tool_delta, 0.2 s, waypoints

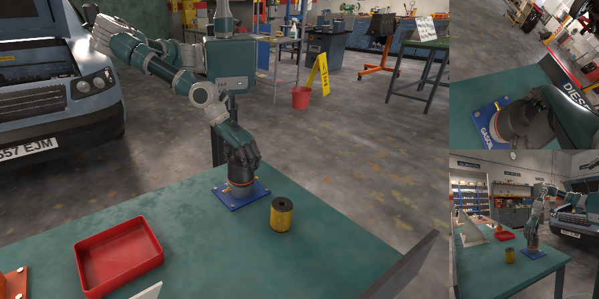R 34 418 651, -1 100 0, 86 1 -50, 73, tips 14 4 125, 21 92 125, 4 92 125, -13 85 121, -27 87 109. Base. Camera 531, -2 50 87, 100 3 0

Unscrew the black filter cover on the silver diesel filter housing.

R500500497499501498485t503537494i498472498m501487499r501497500l500500500 B500500500
